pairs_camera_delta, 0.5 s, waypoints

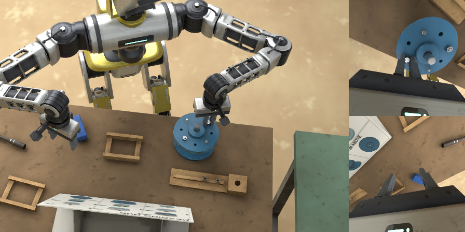R -341 76 1712, -6 53 85, -87 -44 22, 65. L 113 19 1857, -6 53 85, -98 11 -14, 12. Base. Camera 2466, 6 -53 -84

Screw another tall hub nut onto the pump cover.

R: position x=+0 y=+0 z=+0 | L: position x=+0 y=+0 z=+0 rotation rx=-3.8 ry=+34.1 rz=+54.7 grip=-12 | base forward=+0 left=+0 turn_left=+0.0
